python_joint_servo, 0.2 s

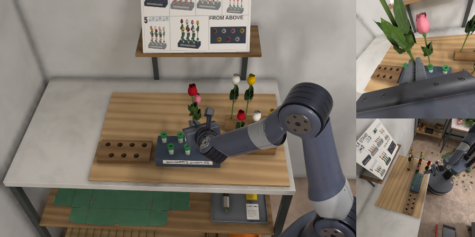R joints -18 30 105 73 -39 -48, 597 38 1059, 83 -36 -42, -40 -92 0, 4. Torso joints 529. Base. Camera -80 624 2014, 55 -42 -72, -65 -76 -5
arm.servo_j([-0.322, 0.522, 1.841, 1.279, -0.684, -0.840])
arm.gripper.move(0.004)
torso.move(0.529)
base.move(0.000, 0.000, 0.000)

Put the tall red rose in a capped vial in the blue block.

arm.servo_j([-0.351, 0.605, 1.701, 1.405, -0.719, -0.945])
arm.gripper.move(0.000)
